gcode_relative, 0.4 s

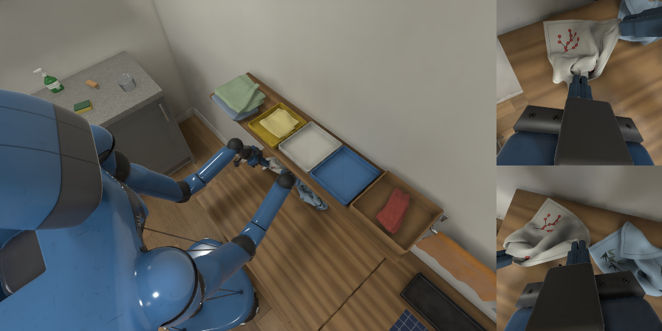R 699 7 68, 59 30 -75, 45 -89 0, 2. L 636 149 67, 51 -35 -79, -57 -82 0, 3. Base. Camera 205 -392 1138, 28 47 -84, 78 -62 -9

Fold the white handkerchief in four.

T1 G91 G1 X-47.8 Y-17.5 Z18.1 A0.0 B-0.5 C-7.3 S0.0
T2 G91 G1 X-38.9 Y-6.0 Z18.6 A-0.3 B-0.4 C2.6 S0.0
